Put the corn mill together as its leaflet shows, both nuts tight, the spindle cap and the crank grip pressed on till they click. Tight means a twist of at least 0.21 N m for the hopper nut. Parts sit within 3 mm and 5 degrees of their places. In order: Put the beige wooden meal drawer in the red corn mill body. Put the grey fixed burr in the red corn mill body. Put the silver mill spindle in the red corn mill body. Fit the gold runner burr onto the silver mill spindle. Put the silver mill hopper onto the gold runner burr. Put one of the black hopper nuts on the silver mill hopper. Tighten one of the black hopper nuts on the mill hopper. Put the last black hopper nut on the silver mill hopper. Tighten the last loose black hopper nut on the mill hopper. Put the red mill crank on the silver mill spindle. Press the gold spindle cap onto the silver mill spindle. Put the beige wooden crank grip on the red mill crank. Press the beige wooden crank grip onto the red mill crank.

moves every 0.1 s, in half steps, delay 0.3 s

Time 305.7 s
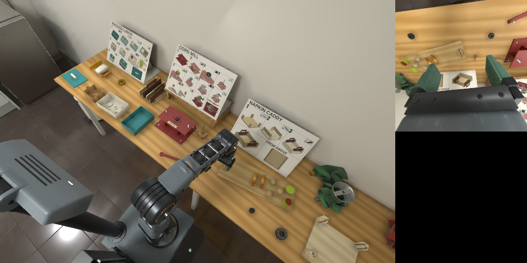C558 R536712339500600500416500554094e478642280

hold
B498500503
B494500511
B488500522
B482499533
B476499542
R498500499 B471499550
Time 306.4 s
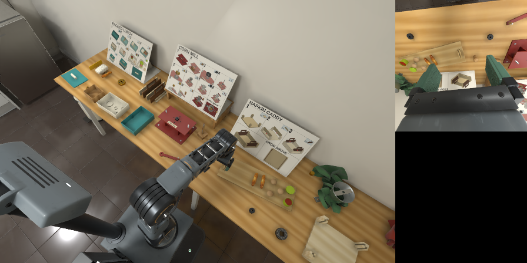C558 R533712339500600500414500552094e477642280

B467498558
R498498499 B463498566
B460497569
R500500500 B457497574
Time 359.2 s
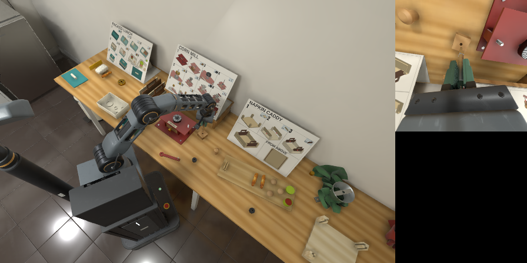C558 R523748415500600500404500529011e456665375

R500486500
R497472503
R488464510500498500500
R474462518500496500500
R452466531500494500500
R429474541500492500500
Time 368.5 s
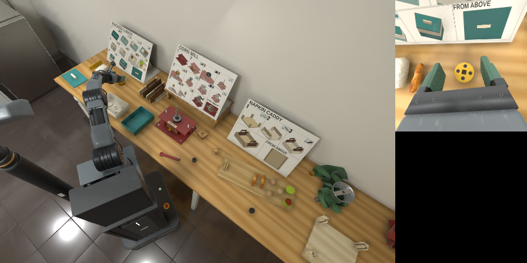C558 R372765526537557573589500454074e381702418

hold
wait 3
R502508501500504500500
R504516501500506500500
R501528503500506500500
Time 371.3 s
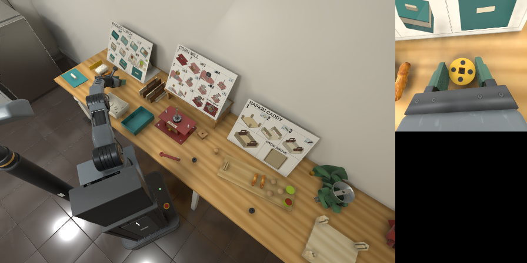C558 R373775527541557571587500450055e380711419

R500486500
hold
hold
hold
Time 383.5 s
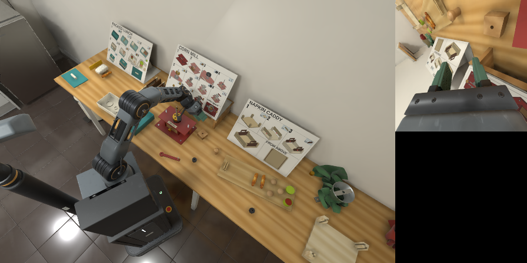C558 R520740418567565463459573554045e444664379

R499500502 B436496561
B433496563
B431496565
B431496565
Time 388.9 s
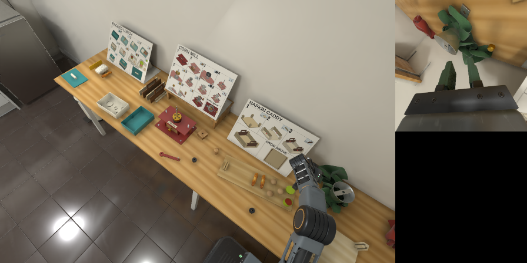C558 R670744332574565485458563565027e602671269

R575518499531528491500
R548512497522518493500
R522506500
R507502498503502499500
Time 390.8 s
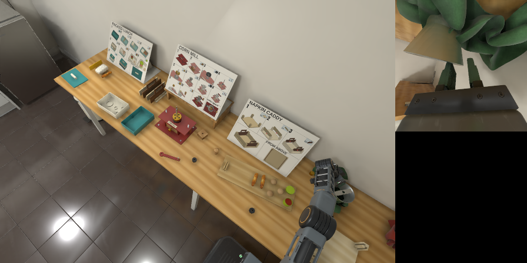C558 R706756331574565482491536593027e623700274

hold
R498498499502500501473
hold
hold
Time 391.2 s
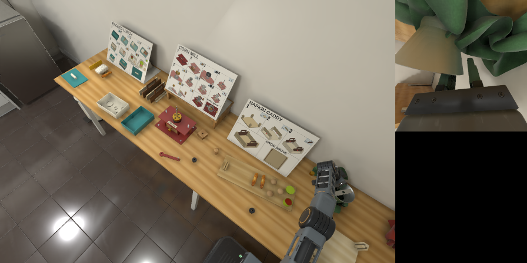C558 R710759331574565482491536593027e625704274

hold
hold
R500500500
hold
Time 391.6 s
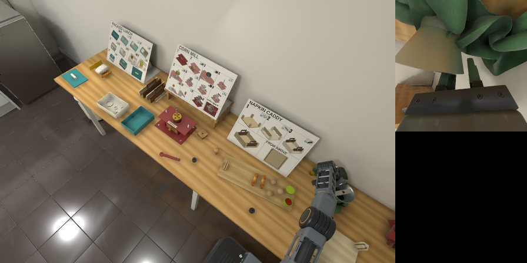C558 R710759331574566483491535593027e625703274

hold
R500498500
R497490503
R488480508
R470474523
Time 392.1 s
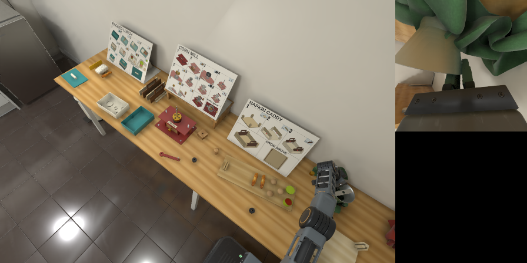C558 R709759331574565482491535593009e624703274

R452474535498500499500
R443478543
R443478543
R444478541
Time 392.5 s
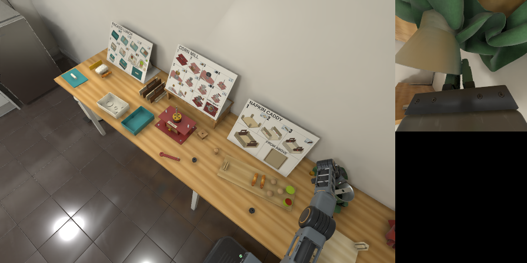C558 R707756333573566483491534593009e623701274

R446478540
R458482531
R470488523
R485494511
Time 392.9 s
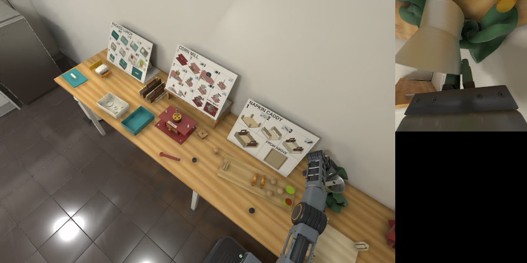C558 R694751342573566482491535593009e617702279

R494496504
hold
hold
hold
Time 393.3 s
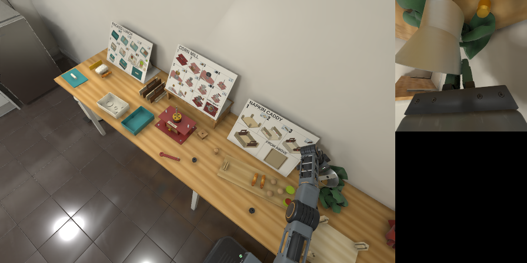C558 R687749348574566483491535593009e613705281

hold
R499498497498500499500
hold
R501498498
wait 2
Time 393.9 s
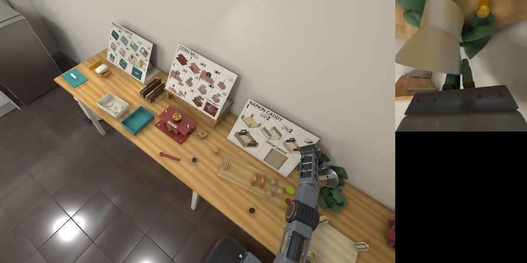C558 R687749348574565482491535593009e613705281

hold
R495498496498496499500
R490498492499490497500
R481498482499484497500
R470502472498478499500
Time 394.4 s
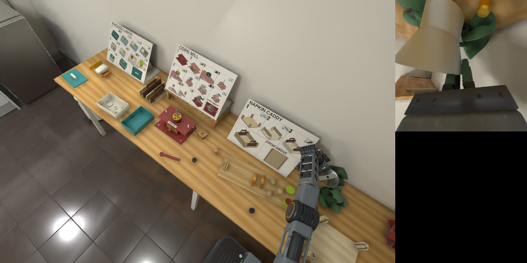C558 R688749348574565482491535593009e613705281

R459502461499470502500
R452504456497466501500
R446506450497462501500
R444506449497460501500
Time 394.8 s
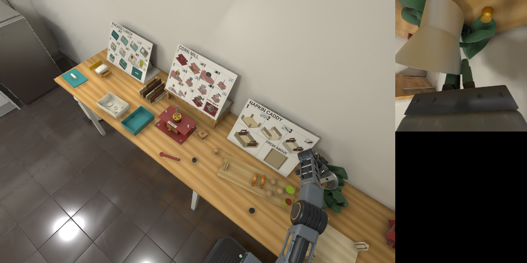C558 R684749344577564492480536591009e611689277

R445506447496460500500
R447508448496460500500
R449508453498460499500
R455510460498466499500
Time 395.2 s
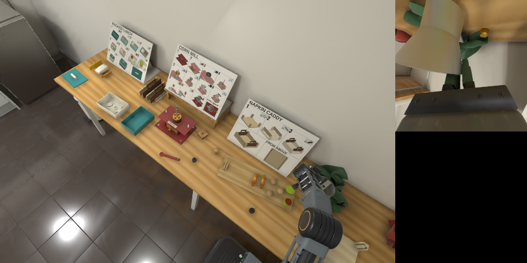C558 R673750334575564514455535582009e605669265

R470522472497478501500
R488532487497490501500
R498530495
R499520497499500497500
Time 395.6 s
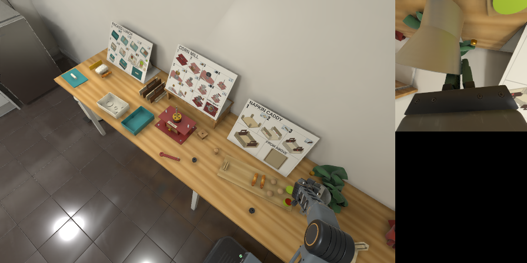C558 R662752324568564535433536565009e601658255

R498508499
R500502500
hold
hold
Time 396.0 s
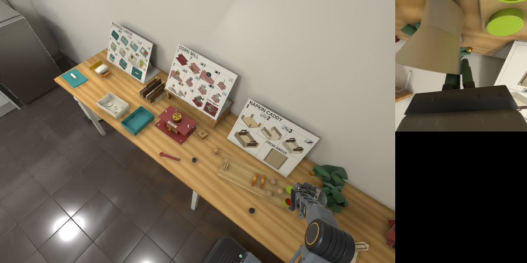C558 R660759322566565538430536561009e602660257

R500500500500500500518
hold
hold
hold
hold
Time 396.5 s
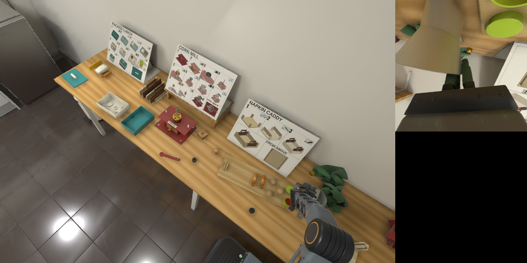C558 R660759322566565538430536561009e603660257

hold
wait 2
R488490493
R475476486
R461456479
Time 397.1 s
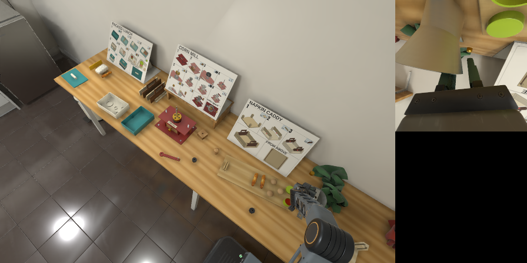C558 R660759322566565538430536561027e603660257

R456440475500500500518
R471420480
R495408492498502499500
R519420494492508499500
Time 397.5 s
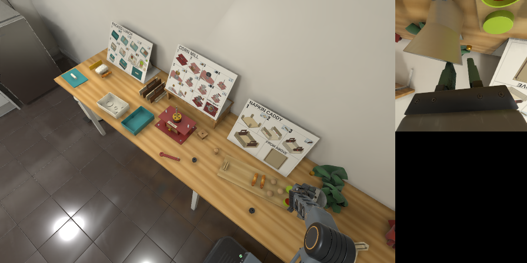C558 R656755320566565538430536561027e599656253

R536444490484516503500
R548480482474522512500
R550514474464526521500
R543540471462522533500
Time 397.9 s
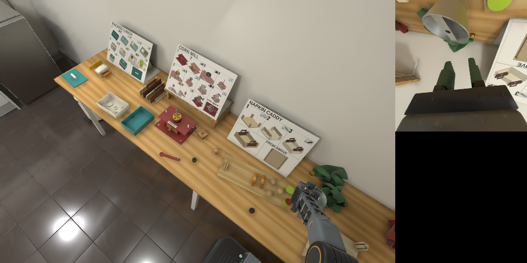C558 R653736316568565534432538562035e592648241

R531552473467518543500
R518554481476510551500
R509552493485502556500
R506544502497496559500
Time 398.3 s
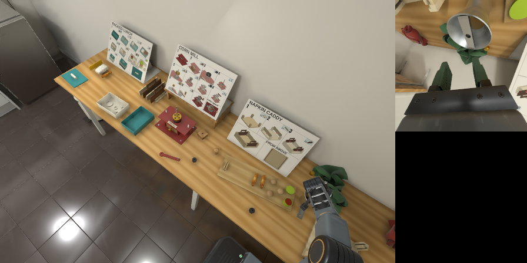C558 R663737311560580506436543564045e598652246

R505534510507492556500
R503522514510492542500
R501514513510494525500
R500506506507498511500
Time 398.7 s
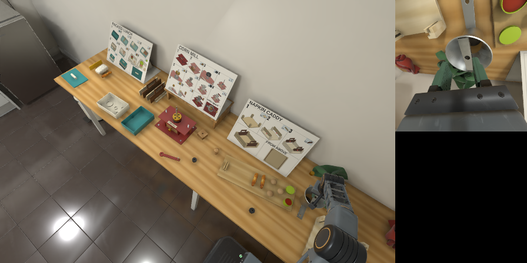C558 R666748309522597493424522562045e610660253

hold
hold
hold
hold
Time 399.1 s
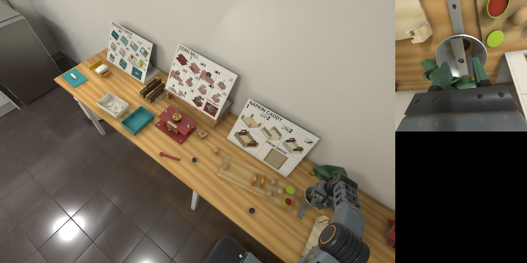C558 R666752312501600500419500559045e616665254

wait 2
R500518500499500502500
R499536502
R499542502
R499536502
R500522500
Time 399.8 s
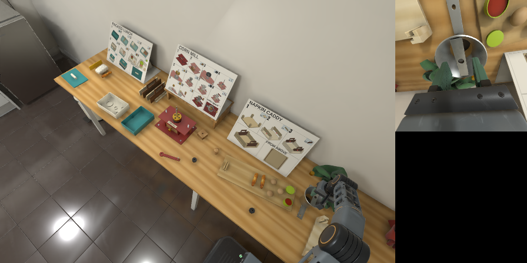C558 R666753312500600500419500559045e616665254

hold
hold
R500498500500500500460
R500500500500500500460
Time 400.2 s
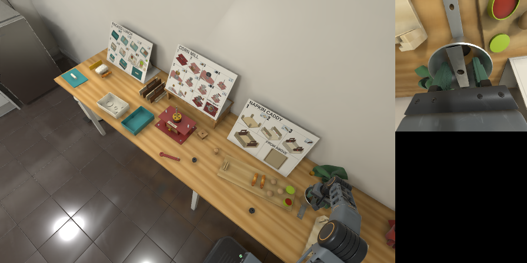C558 R666761312500600500419500559045e618668257

R500500500500500500460
R500500500500500500460
hold
hold
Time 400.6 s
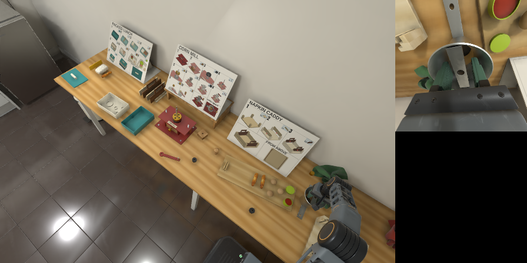C558 R666761312500600500419500559037e618668257

R500498500
R500488500
R498476499
R498456499
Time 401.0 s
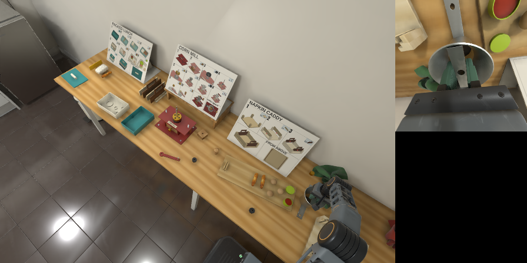C558 R666761312500600500419500559022e618669257

R501442498
R501448498
R500466500
R500484500
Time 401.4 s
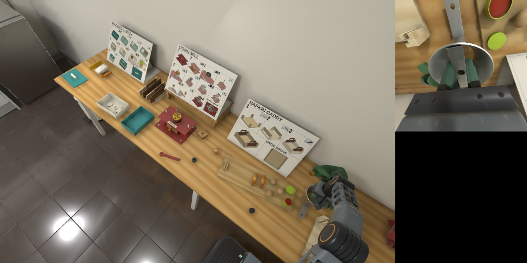C558 R666754312500600500419500559022e617666255

hold
R500496500
hold
hold
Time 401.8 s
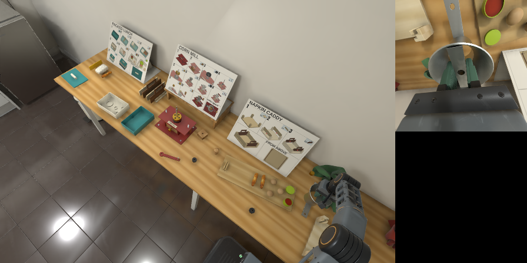C558 R666748312500600500419500559022e615664253

hold
R492486505500492500500
R478472513500480500500
R457450522500466500500
R442432529500454500500
R430420531500446500500
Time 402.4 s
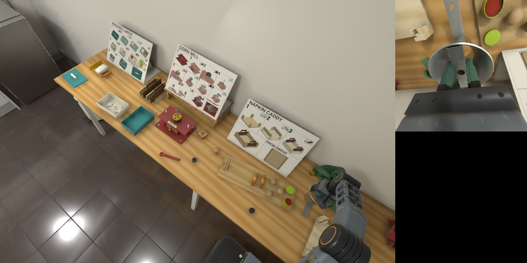C558 R666747312500600500418500557022e615664253

R424418527500442500500
R420416519500442500500
R420414513500442500500
R422416509500440500500
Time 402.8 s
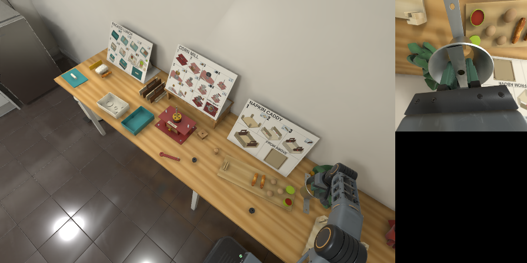C558 R654734318500600500404500527022e607659252

R421418506499440502500
R423422501499444502500
R429430496500450500500
R446446495500462500500
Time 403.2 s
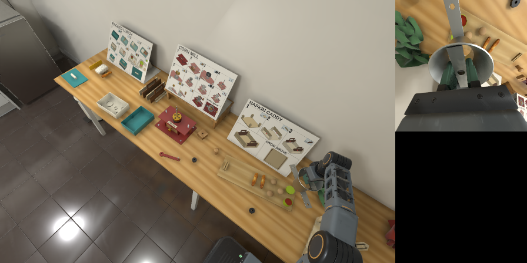C558 R637715321500600500402500482022e598652247

R465466495500476500500
R484484496500488500500
hold
hold
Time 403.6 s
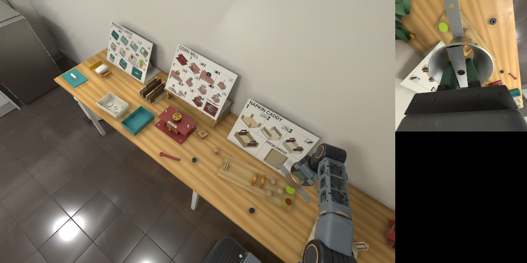C558 R621701321500600500415500447022e591649242

hold
hold
hold
B505500503
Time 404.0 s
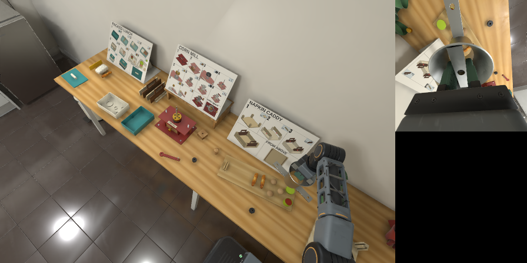C558 R619699321500600500418500443022e590648241

B515500509
B526500516
B535501522
R497498501 B544501527
B552501530
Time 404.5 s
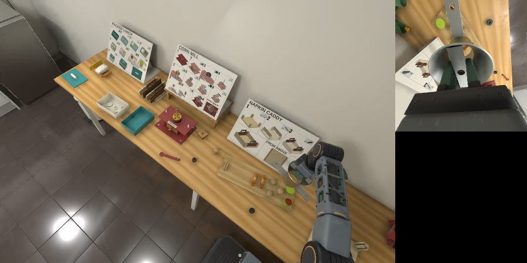C558 R617699322500600500418500442022e587648243

R495498502 B558502533
B562502538
R498498499500498500500 B565502538
B566502538
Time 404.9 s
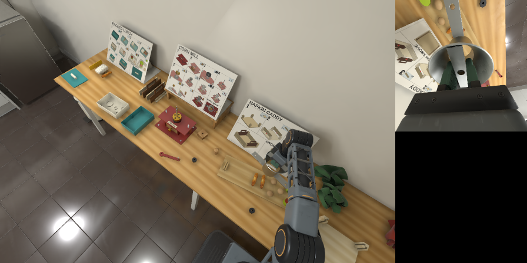C558 R592699336500600500423500436022e570648254

B566503539
B564503538
B560502535
B554502530
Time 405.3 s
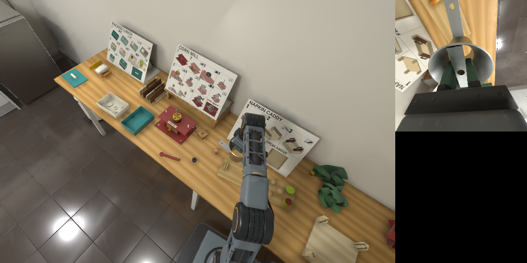C558 R554699353500600500432500427022e541648269

B548502527
B539501522
R503498499 B529501515
B519501510
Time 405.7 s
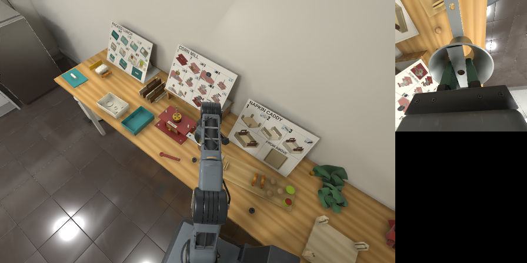C558 R516699364500600500440500420022e513648279

B509500504
R503496499 B506500497
B512500490
B522500480
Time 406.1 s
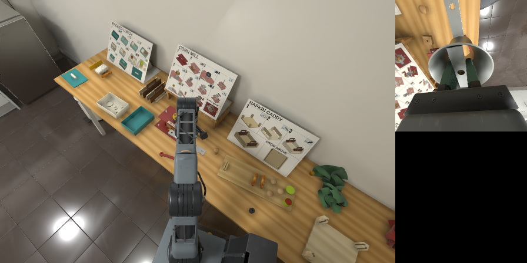C558 R497699368501600500445500417022e498648283

R496500500 B533499470
R500500500500502500500 B541499461
R502498501 B549498454
B556497448
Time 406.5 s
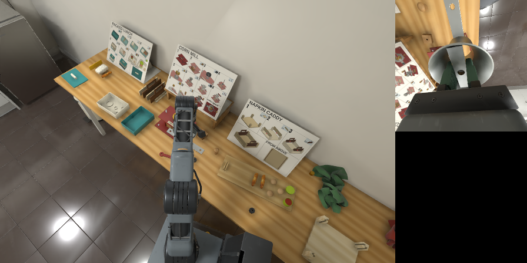C558 R495699370500600500442500418022e494648286

B562497443
B565497442
B566496440
B567496438
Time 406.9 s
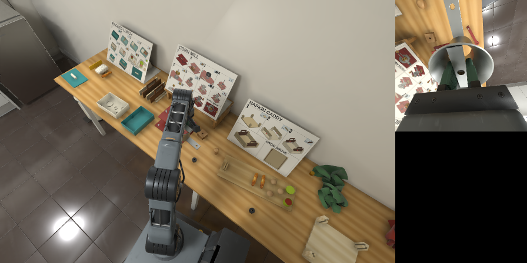C558 R493699379500600500431500427022e480648296

B565496442
B562497446
B558497449
B551497455
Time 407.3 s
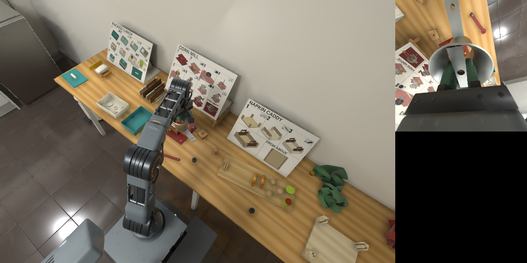C558 R491699392500600500419500441022e463648313

B544498462
B535499472
B525499479
B515499487
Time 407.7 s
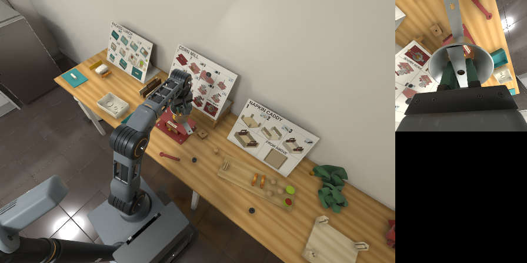C558 R491699403500600500412500453022e451648330

R500498500
hold
hold
hold
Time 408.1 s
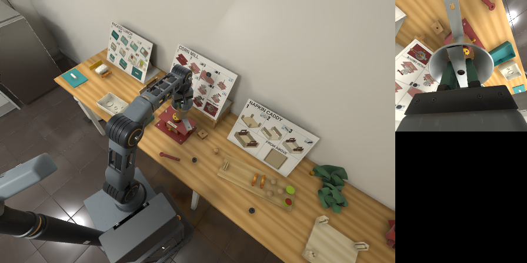C558 R491699410500600500408500461022e446648338

hold
hold
hold
hold
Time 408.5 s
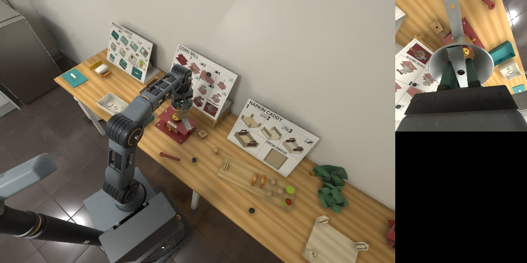C558 R491699411500600500408500461022e446648339

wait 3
R496502516500490500500
R490506532500478500500
R480516559500464500500
R471524577500450500500
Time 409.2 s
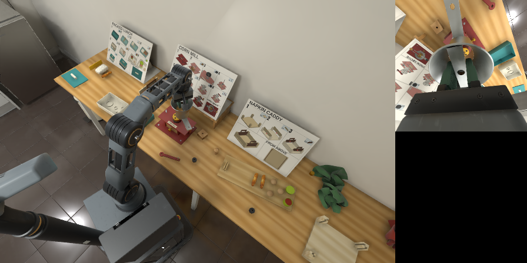C558 R491699410500600500408500461022e446648339

R464532583500446500500
R464540572500452500500
R474560546502468501500
R490578520502486501500
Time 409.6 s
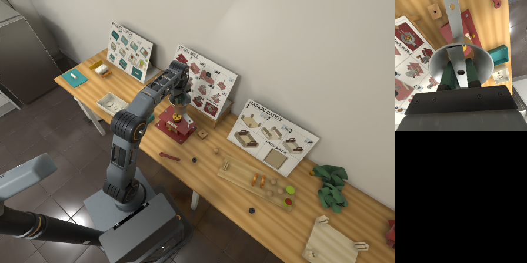C558 R487703422500600499422500438022e448652347

R499588504
R500584500
R500564500
R500540500
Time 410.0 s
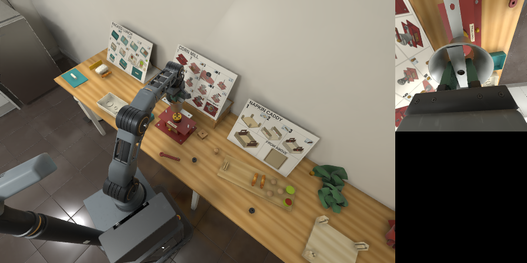C558 R482716433500600500440500420022e448658356

R501520498
hold
hold
hold
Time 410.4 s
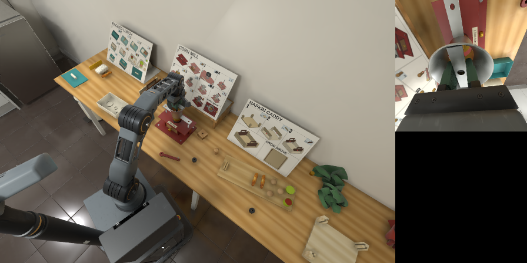C558 R482731433500600500440500420022e449660358

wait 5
R499498502
hold
hold
hold
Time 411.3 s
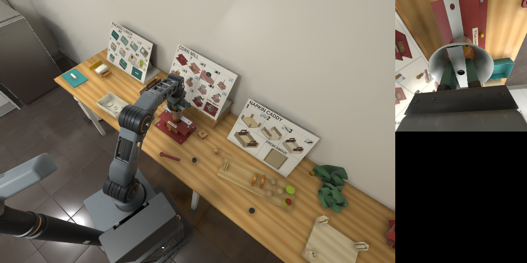C558 R482732433500600500440500420022e449660358

R498506499
R498516499
R499524497
R499528497
R498524499
